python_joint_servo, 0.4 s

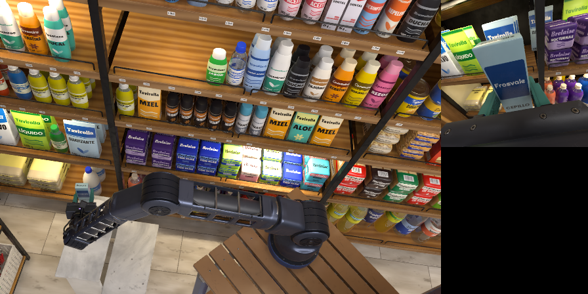R joints -51 67 0 80 -85 75 146, 834 438 768, 79 -55 -25, -57 -82 0, 48. Camera -6 661 2377, 36 -43 -83, -63 -77 13
arm.servo_j([-0.892, 1.169, -0.001, 1.400, -1.488, 1.316, 2.547])
arm.gripper.move(0.048)

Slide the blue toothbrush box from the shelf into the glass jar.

arm.servo_j([-0.894, 1.210, -0.004, 1.372, -1.481, 1.320, 2.553])
arm.gripper.move(0.037)
